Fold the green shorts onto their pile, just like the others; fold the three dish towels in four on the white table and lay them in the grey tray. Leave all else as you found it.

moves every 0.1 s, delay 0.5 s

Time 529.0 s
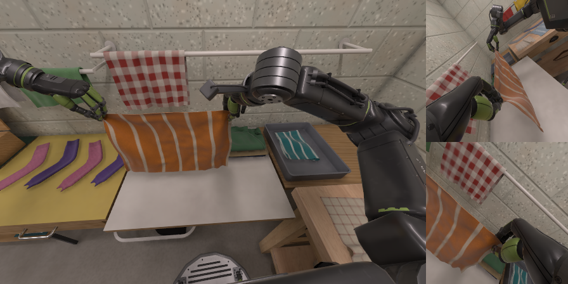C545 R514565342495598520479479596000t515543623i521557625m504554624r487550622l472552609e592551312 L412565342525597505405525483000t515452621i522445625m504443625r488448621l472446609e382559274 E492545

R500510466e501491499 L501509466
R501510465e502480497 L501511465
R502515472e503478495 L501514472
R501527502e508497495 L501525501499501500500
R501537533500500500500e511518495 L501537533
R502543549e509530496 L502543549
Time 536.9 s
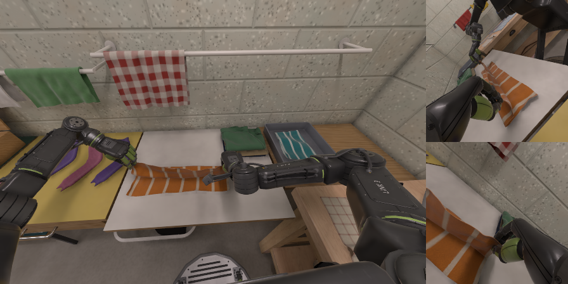C545 R514627340496596526487474596000t514544623i522556625m504554624r487550622l473552609e596580305 L413625341519598500403518517000t515452621i522445625m504443624r488448621l472446609e388580275 E492545

R499493518500499501500e499491504 L500499500501500501500
R500493518 L501502493501506502500
R501495517 L501504488501510503500
R501496513500500500500 L502506485500514503500
R500497509 L502506483500517503500
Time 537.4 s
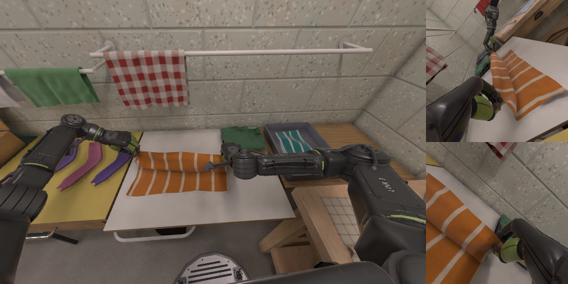C545 R514624348497597525486475596000t514544623i522556625m504554624r487550622l473552609e596577305 L413623354522597510403523494000t515452621i522445625m504443625r488448621l472446609e392579279 E492545

R501498503 L502507482500519503500
R501501496 L501507481500519503500
R501503490 L501506482500518503500
R501505486 L501505484501517502500
R501507484 L502504486501515501500e501497503
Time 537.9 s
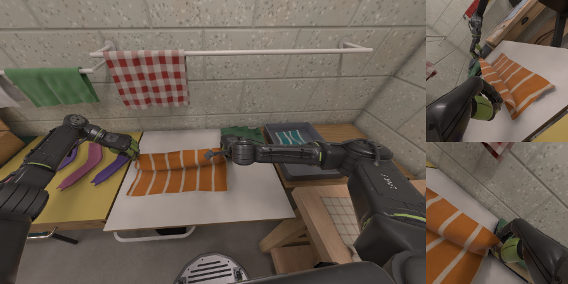C545 R514622357496597524485475596000t514544623i522556625m504554624r487550622l473552609e595573307 L413626349519598507402518511000t515452621i522445625m504443625r488448621l472446609e392580279 E492545

R501508482 L502504487501514501500
R501508481501501500500 L501503489501514501500
R501508481e500506498 L501503489501514501500
R501508482e499506498 L501503489502513501500
R501507484e498506498 L501503489502513501500
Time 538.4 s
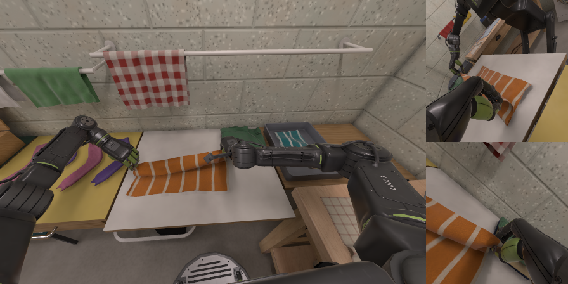C545 R514623354496597525485475596000t514544623i522556625m504554624r487550622l473552609e596574306 L413629341516599503409514540000t515452621i522445625m504443625r488448621l472446609e394580280 E492545

R500506485501501500500e499506499 L501503490502513500500
R500506486 L501502491502513500500e499496500
R501506486 L501502491502512500500e497494499
R501505486 L501501491503512500500e496494498
R501505487501501500500 L501502491503511500500e495493498
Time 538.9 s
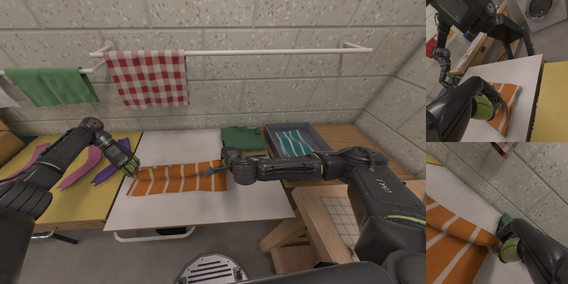C545 R514628344496597526486474596000t514544623i522556625m504554624r487550622l473552609e596578305 L413632335515599502424510564000t515452620i522445625m504443625r488448621l472446609e393580280 E492545

R500505488 L501501492503511500500e497497499
R500505488 L501501493503511500500e498499498
R500504489501500500500 L500501493502510500500
R501504489 L500500494502509500500
R501505489 L501500495503509500500
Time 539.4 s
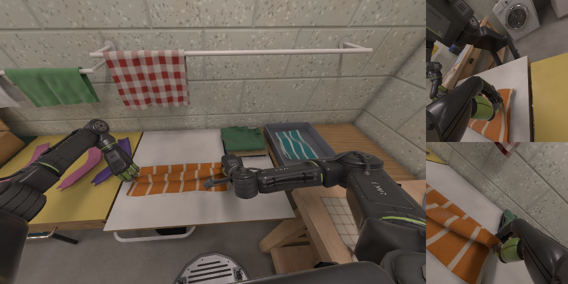C545 R514632338496596526487473595000t514544623i522556625m504554624r487550622l473552609e596581304 L413634331515599502439507579000t515452620i522445625m504443625r488448621l472446609e391578279 E492545

R500504490 L501501495503508500500
R500503492501500500500 L501500495502507500500
R501501495 L501500497501505500500e499496500
R501500497
hold
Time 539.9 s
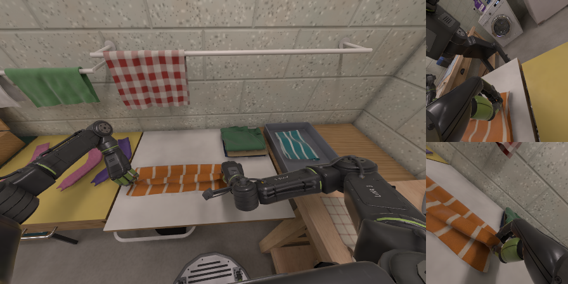C545 R514635332496596528488472595000t514544623i522557625m504554624r487550622l473552609e595585303 L413635327516599505457503590000t515452620i522445625m504443625r488448621l472446609e389577277 E492545

hold
hold
hold
hold
hold
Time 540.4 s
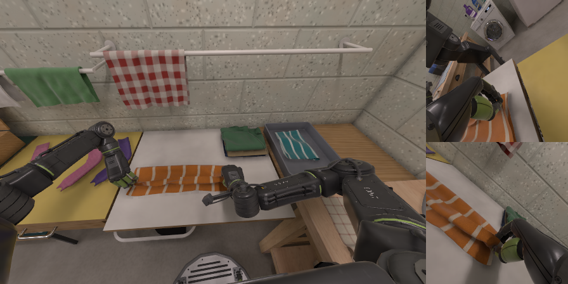C545 R514636329496596529488471595000t514544623i522557625m504554624r487550622l473552609e595587302 L413635326517598506465500594000t515452620i522445625m504443625r488448621l472446609e388576277 E492545

hold
R501499499504501501500 L500498498502502501500
R501499497507501501500 L500498497503504501500
R501499495509500501500 L501499497504506500500
R501499496511500502500 L501499497504507500500
R501499496512500502500 L501499497504507500500
R501500496512500502500e497507497 L501499497504507500500
R501499496513500502500 L500499497505508500500
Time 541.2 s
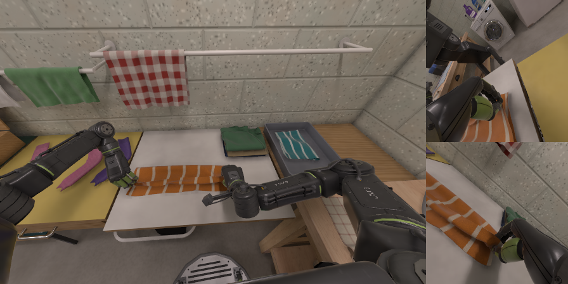C545 R514636329496595531488469594000t514544623i522557625m504554624r487550622l473552609e595587302 L413635326516598507466499594000t515452620i522445625m504443625r488448621l472446609e388576276 E492545

R501499496513500502500 L500499497505508500500
R501500496513500501500 L501499497505508500500
R501500496513500501500 L501498497505508500500
R501500496512500502500 L500498497504507500500
R501499496511500502500 L500499498504507500500
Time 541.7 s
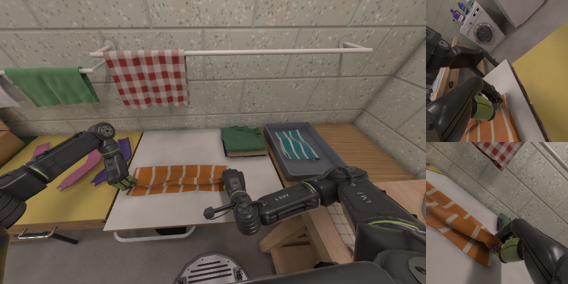C545 R515636328494587549490451586000t514544623i522557625m504554624r487550622l473552609e594592299 L413635325517598512478492597000t515452620i522445625m504443625r488448621l472446609e386575274 E492545

R501499497510500501500e499510492 L500499498504506501500
R501499497508500501500 L501499498503505501500
R501500498505500501500 L501499498
R501500499
hold
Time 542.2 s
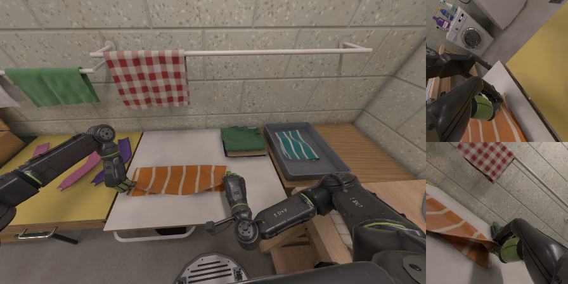C545 R515635327491573568491431572000t514544623i522557625m504554624r487550622l473552609e592597297 L413635325520596518492483598000t515452620i522445625m504443625r488448621l472446609e384575272 E492545

hold
R501501499 L501502499
R501503499499500500500 L501505499
R501504499498500500500 L500506499
R501503499 L500505498500500499500
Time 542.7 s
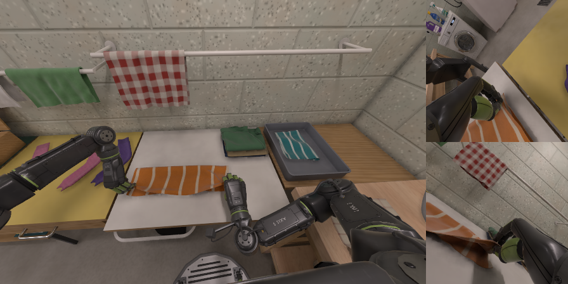C545 R515635327490564576492423564000t514544623i522557625m504554625r487550622l473552609e591601294 L413636324520596521500479598000t515452620i522445625m504443625r488448621l472446609e383575270 E492545

R501502499498500499500 L500504497
R501501499498500499500 L499502497t502493498i498507497
R502499499497500500500t502510496i499491497m500497499r500502500l500502500 L499500497t501496499i499506498m500503499
R503499497497500500500t501498500i499498499m500502500r500507500l500505500 L499500495t501498499i499505498m500502499
R504499496497500499500t501491502i499502500m500505501r500508500l500508500 L499499493t501501500i500503498m500501499r500498500l500498500
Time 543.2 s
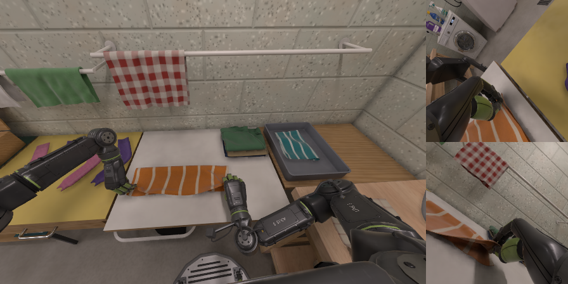C545 R515637327490565575492424565000t514544623i522557625m504554625r487550622l473552609e592601294 L413638324520596521500479598000t515452620i522445625m504443625r488448621l472446609e383575270 E492545

R505499495496500499500t501488502i500505500m500507501r500508500l500507500 L499499492t500510502i499498499m500497500r500493500l500494500
R505498494495500500500t500487501i500508500m500508500r500508500l499509500 L498499492500499500500t500517503i500492500m500493500r500492500l500491500
R506498494495500500500t500493500m500505500l500507500 L498499492500498500500t500516503m500494501r500491500l499491500
R507499495495500499500t500495500i500506500m500505500r500506500l500507500 L498499492500498500500t500512502i500492501m500493501r500491500l500493500
R507498496495500499500t500496500i500505500m500504500r500505500l500505500 L498499493500498500500t500508501i500494501m500495501r500492500l500492500
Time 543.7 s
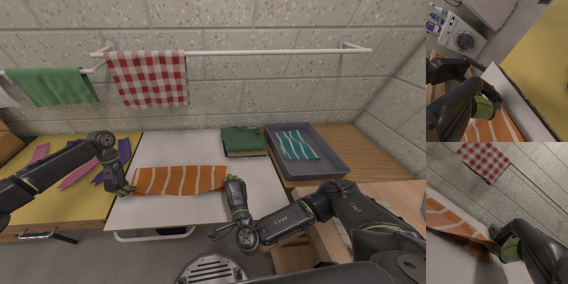C545 R516637326491569572491428568000t515542623i521556625m504556625r487554621l473555609e592601294 L413639322521596520499479598000t515452621i521445625m504443625r488448621l472446609e382576269 E492545

R509498498494499499500 L498496494500496501500m500496500
R512498499493497499500t500497500i500502500m500502500r500503500l500503500 L498493495499494501500t500503500i500497500m500497500r500497500
R514497499492496499500 L498489495497492501500
R515495499492495499500t500498500i500501500m500502500r500502500l500502500 L498486496496490501500t500502500i500498500r500498500l500498500
R513494499492493499500 L498484497496488501500
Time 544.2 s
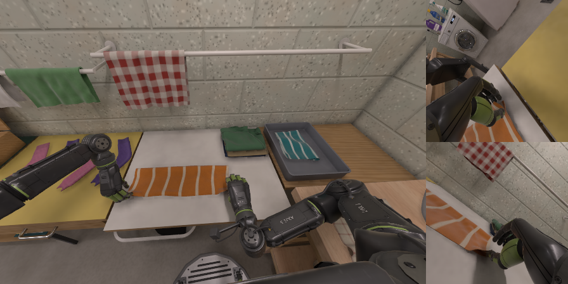C545 R519637323492575565490434575022t515528624i521565625m504565625r487565621l473567609e596599293 L411639319521596521497479598021t515471624i521435625m504435625r488436621l472434609e380576265 E492545

R510494500492493499500t500498500i500502500m500502500r500502500l500502500 L498484498496487501500t500502500m500499500r500498500
R506491502492493498500 L497484498495486501500i500499500
R502488505493492498500t500498500i500502500m500502500r500502500l500502500 L498484499495486501500i500499500m500498500l500499500
R500484509493491498500 L499484500494486500500t500501500i500499500
R501480512493491497500t500498500i500502500m500502500r500502500l500502500e512468501 L499484500493485500500t500501500i500499500r500499500l500498500
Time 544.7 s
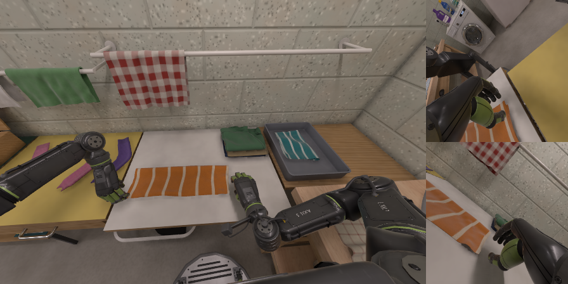C545 R525636323490584554484445582029t515525624i521568625m504569625r487569622l472571609e605591291 L409635317516597519483483597029t515475624i521431626m504431626r488431621l472429609e378574263 E492545

R501476515493490497500 L499483500493483500500
R501475515493490497500 L499483500493484500500
R501483509496494499500 L499489500495490500500
R500493503
hold
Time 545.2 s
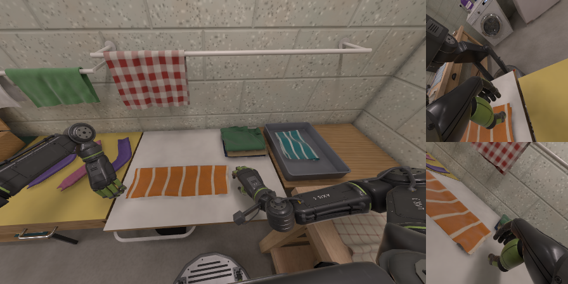C545 R526631325486591539469458586034t515523624i521571625m504571625r487572622l473574609e614578289 L408627316511599513458493591032t515477624i521430626m504429626r488429621l472427609e378572263 E492545

R500499499500500500500
hold
hold
R497498501499497499500i500501500m500501500 L500497500500495500500
R492497502498494499500t500499500r500501500l500501500 L498495501499491500500t500501500i500499500m500499500r500499500e498496499
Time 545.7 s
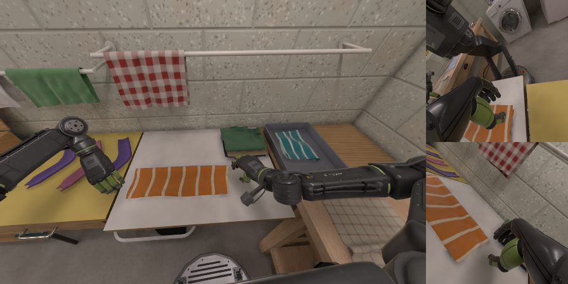C545 R526623330485594531459466584036t515521624i521572625m504572625r487573622l473575609e618566288 L407622316509599506442500582033t515477624i521429626m504429626r488428621l472426609e378571264 E492545

R489496502498492499500 L497494502499488500500e497495498
R488496502498492499500t500498500i500501500m500501500r500502500l500502500 L496493503499487500500
R486496503498491499500r500501500 L496492503498487499500
R485496503498490498500t500498500i500502500m500502500r500502500l500502500 L496491503498486499500t501501500i500499500m500499500l500499500
R485496503498490498500 L497491503498485499500
R483496503497489498500t500498500i500502500m500502500r500502500l500502500 L497491503498484499500r500499500
R482497503497489498500e486488516 L497491503498483499500t500501500
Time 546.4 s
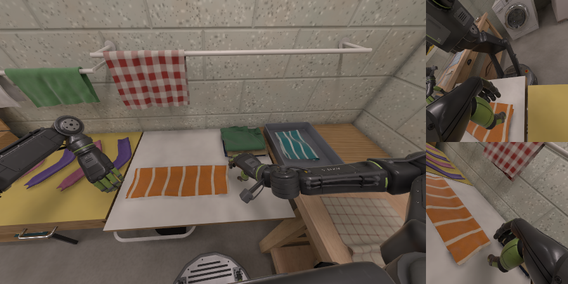C545 R523622331484595527452469582037t515521624i521573625m504573625r487574622l473576609e617564290 L407620317508600506434501575034t514478624i521428626m504428626r488428621l472426609e377569263 E492545

R482497502498489498500t501497500i500502500m500502500r500502500l500502500e485487516 L496491502498483499500l501499500
R481498502498488498500i500502500m500502500e484487516 L496490502499483499500
R480499502498488497500t500497500i500503500m500503500r500503500l500503500e481486518 L497490502499482499500t500501500i500499500m500499500r500499500l500499500
R479499501498488497500t500498500l500502500 L497489502498482498500
R479499500498487497500t500497500i500503500m500503500r500503500l500503500 L498489502498482497500t500501500l500499500
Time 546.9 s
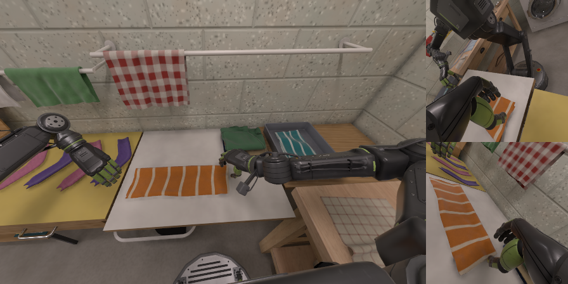C545 R516621332483596521438473574041t514519624i521575625m504575625r487576622l473578609e612560296 L405616319508600504418505557036t515478624i521427626m504427626r488427621l472425609e375568261 E492545

R478498500498487498500 L498488502498481497500t500501500
R478499500498487497500t500496500i500504500m500504500r500504500l500504500 L498489502498481497500t500501500i500499500m500499500r500499500l500499500
R477501500498487497500 L498488502498481496500
R476502500499487497500t500495500i500505500m500505500r500505500l500504500 L498488501499482496500t500501500l500499500
R476503499499487497500 L498488501499482496500e495493484
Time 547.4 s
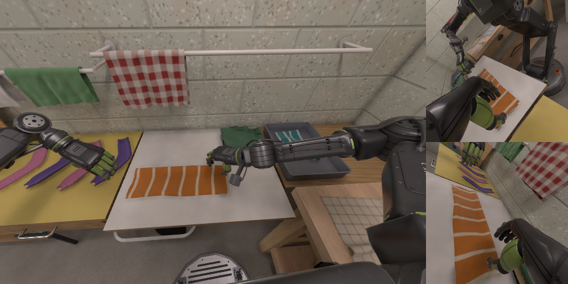C545 R504620333485598512421481558049t515515624i521579625m504579625r487579622l473581609e603553305 L402611321509600503403509524038t515479624i521427626m504427626r487426621l472424609e373567255 E492545

R477503499499488497500t500495500i500504500m500504500r500504500l500503500 L498488501500482496500t500501500i500499500m500499500r500499500l500499500e495492483
R477504500499489497500i500503500l500502499e460483509 L498488501501483496500t500501500e495493482
R477506500500489497500t500497500i500503500m500503500r500503500l500502499e467499508 L498489500501484496500t500501500i500499500r500499500l500499500
R478506500500489497500e475514508 L499489501501484496500t500501500
R479506499500489497500l499504499e482520507 L499490501502484497500t500501500i500499500m500499500r500499500l500499500
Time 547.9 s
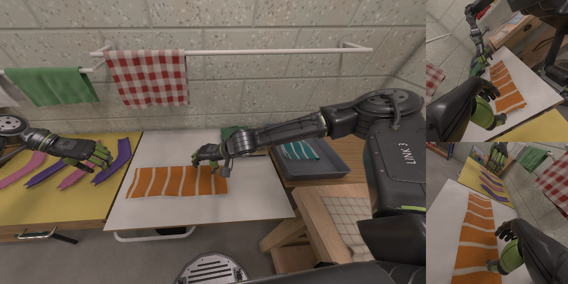C545 R493621334488599505409487540057t515511624i521583625m504583625r487584622l473586609e587543314 L401606322515599503401515492040t515480624i521426626m504426626r487425621l472423609e370565248 E492545

R481508498499490498500e485523506 L499490501503485497500t500501500
R482509498500491498500e485523505 L498490501503486496500t500501500i500499500r500499500l500499500
R483512498500492498500e484524504 L498491501503487496500t500501500
R484516498500493498500e483524503 L498492501503488496500t500501500i500499500m500499500r500499500l500499500
R486519499500494499500e483524503 L499492500503489497500
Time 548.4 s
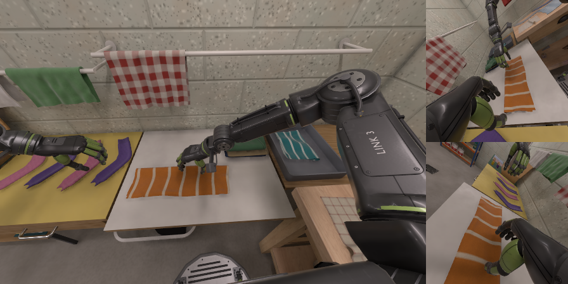C545 R479624334494600501402494517068t515505624i521589625m504589625r487589622l473587610e569538319 L400600324521597509412523459042t515482624i521425626m504425626r487424621l472422610e368561238 E492545

R488517500501495499500 L499493500503490498500
R494511499 L501496500502494499500
R498503499500499500500
L501498499
hold
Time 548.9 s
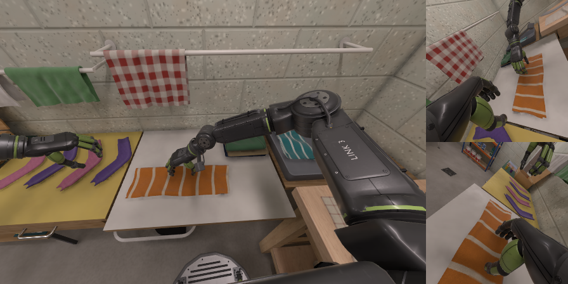C545 R469631333499600500400499500069t515505624i521589625m504589625r487590622l472591608e560550321 L398595325524595519427530439045t515483624i521423626m504423626r487423621l472421610e367558229 E492545

hold
hold
R502502500
R502505500
R502508500501500500500
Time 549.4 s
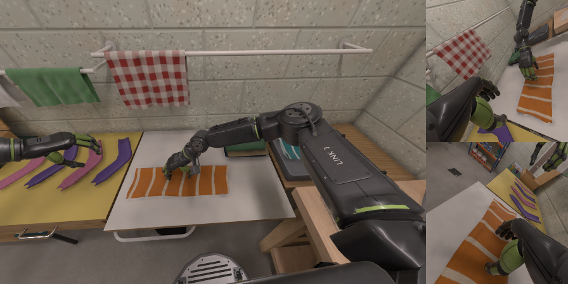C545 R465636334500600499400500495069t515505624i521589625m504589625r487590622l472591608e556556321 L398594326523594524434534433045t515483624i521423626m504423626r487422621l472420610e367556225 E492545

R502508499
R502508499
R502507499
hold
hold
hold
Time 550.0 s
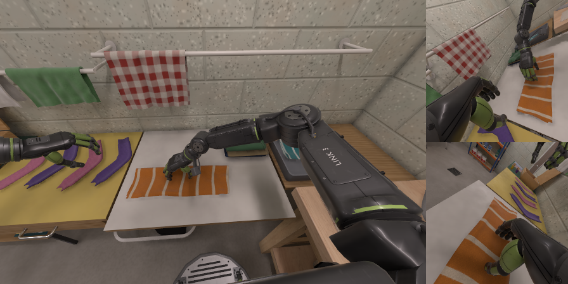C545 R465639334500600500400500496069t515505624i521589625m504589625r487590622l472591608e555558321 L398594326523594524433534433045t515483624i521423626m504423626r487422621l472420610e367556225 E492545

hold
R501499499
R501501499
R501503499
R501503499
R501503500
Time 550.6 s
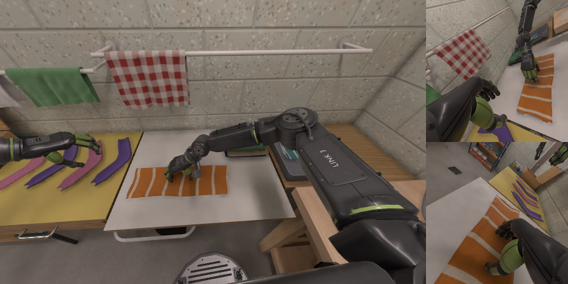C545 R466642334500600500400500495069t515505624i521589625m504589625r487590622l472591608e555560321 L398594326523594524433534433045t515483624i521423626m504423626r487422621l472420610e367556225 E492545

R501503500
R501504499
hold
R502504499500500500500
hold
R502504499
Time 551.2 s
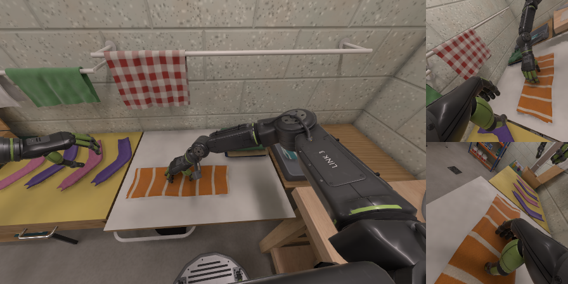C545 R466643334500600500400500495069t515505624i521589625m504589625r487590622l472591608e555561321 L398594326523594524433534433045t515483624i521423626m504423626r487422621l472420610e367556225 E492545

Rm499502501
hold
Rt500501501
hold
Rt500502500i500499500m500501500r500495500l500496501
Rt500508500i500496500m500498500r500493500l500493501
Rt501516499i500492500m500496499
R502503499t501522499i500490500m500494500
Rt501522498i500490500m500493500r500497500l500498500
Rt501515498i500492499m500493500r500494500l500495500
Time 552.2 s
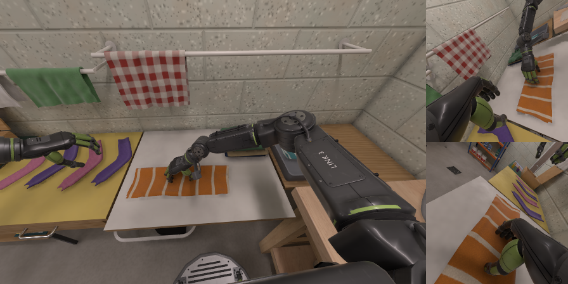C545 R465643335499600501400499496070t515504625i521589625m504588625r487589622l472591609e555562322 L398594326523594524433534433045t515483624i521423626m504423626r487422621l472420610e367556226 E492545

Rt500506499i500494499m500494500r500493500
Rt500498501i500497500m500498500r500497500
Rt499490502i500503501m500501501r500502500l500502500
Rt499486502i500506501m500504501r500506500l500505500
R503503498t499485501i500506500
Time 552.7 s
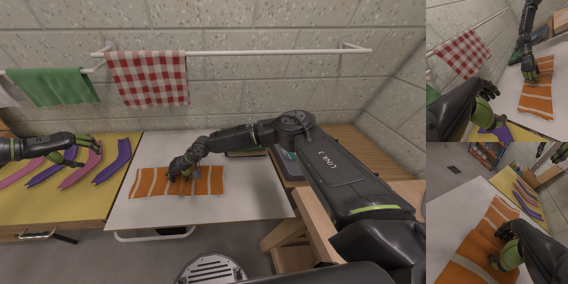C545 R465643335500600501400500496046t515521624i521580625m504583625r487582622l473584610e555561321 L398594326523594524433534433045t515483624i521423626m504423626r487422621l472420610e367556226 E492545

Rt500486500i500505500m500503500
Rt500488500m500502500
Rt500491500i500501500m500502500
Rt500499500m500501500r500495500l500495500
Rt501509500i500496500m500499500r500494500l500494500
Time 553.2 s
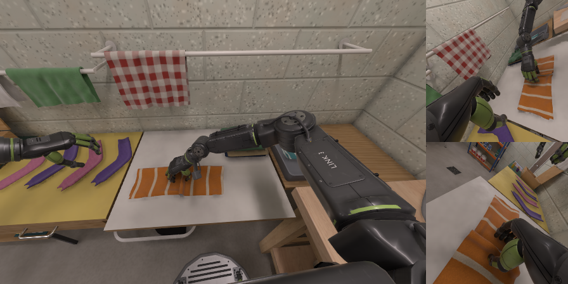C545 R465643335499600501400499496045t515520624i521579625m504580625r487581622l473583610e555562321 L398594326523594524433534433045t515483624i521423626m504423626r487422621l472420610e367556225 E492545

Rt501518499i500493500m500496500
Rt502524497i500489499m500494499
R502504498t502521497i500490499m500494500r500498500l500498500
Ri500491499m500494500r500495500l500495500
Rt500503500m500495500r500494500l500493500
